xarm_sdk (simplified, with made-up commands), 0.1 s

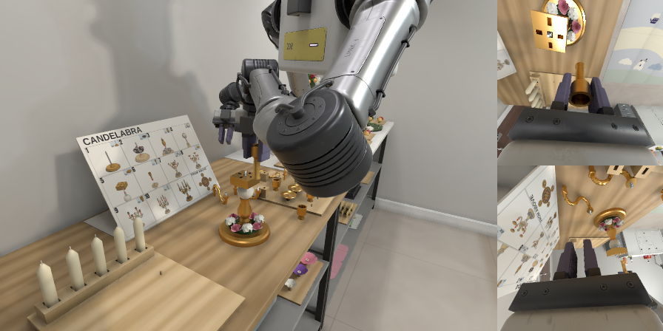R 222 -255 201, 28 49 -82, -86 50 0, 15. L 241 99 261, 0 0 -100, -57 82 0, 30. Base. Camera 484 715 473, -32 -88 -34, -94 33 2
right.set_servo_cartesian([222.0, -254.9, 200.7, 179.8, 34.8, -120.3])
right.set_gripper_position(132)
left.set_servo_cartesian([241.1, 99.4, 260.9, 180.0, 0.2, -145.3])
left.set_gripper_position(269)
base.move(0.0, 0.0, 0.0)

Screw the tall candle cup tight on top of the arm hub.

right.set_servo_cartesian([222.1, -254.9, 200.8, 179.8, 34.8, -120.3])
left.set_servo_cartesian([241.4, 63.7, 261.9, 180.0, 0.2, -145.4])
left.set_gripper_position(200)
